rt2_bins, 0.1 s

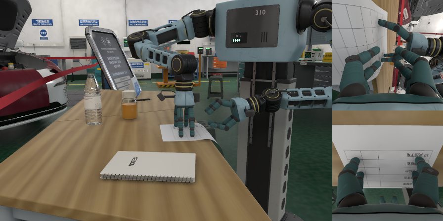R 359 -128 13, 1 0 -100, -74 -68 0, 112, tips 18 -66 131, 19 65 131, -19 67 131, -19 -66 131. L 293 -57 49, 65 -72 -25, 17 -19 97, 30, tips 19 23 131, 19 -23 131, -19 -23 131, -19 23 131. Camera 1150 407 276, -77 -60 -20, -61 79 -1

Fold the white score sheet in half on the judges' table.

0 128 128 128 128 128 128 0 128 128 128 128 128 128 128 128 128 128 128 128 129 127 120 128 128 128 185 128 128 128 128 128 128 128 128 128 128 128 128
